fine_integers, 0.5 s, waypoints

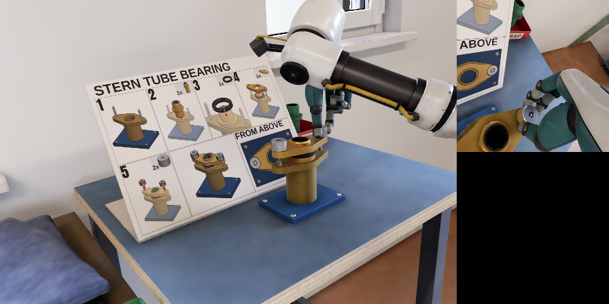R 388 -364 142, 0 0 -100, -7 -100 0, 16, tips 17 30 123, 25 63 125, 4 60 124, -10 43 56, -22 42 51. Base. Camera 291 392 383, 34 -88 -34, -94 -33 -9
38791,-36386,14178,-31377,1069,-25,1634,1722,3005,12347,2513,6289,12530,436,5989,12445,-978,4260,5586,-2186,4206,5077,0,0,0

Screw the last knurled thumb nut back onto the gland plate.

39006,-36457,14344,-31220,2782,-109,134,2982,7851,9132,1918,3369,11045,492,3559,10887,-987,4279,5558,-2153,4207,5078,4,0,2
